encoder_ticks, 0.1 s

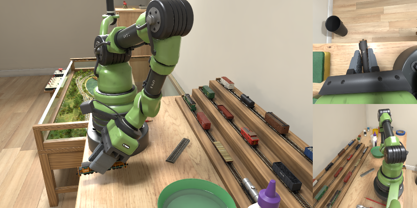R joints 66 63 146 -120 49 31, -49 -167 44, -66 -10 -74, -14 99 0, 19. Camera 2 -683 416, 15 90 -41, 99 -16 0
2793,2763,3707,687,2605,2398,19

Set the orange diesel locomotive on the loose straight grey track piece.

2658,2745,3670,801,2565,2334,11
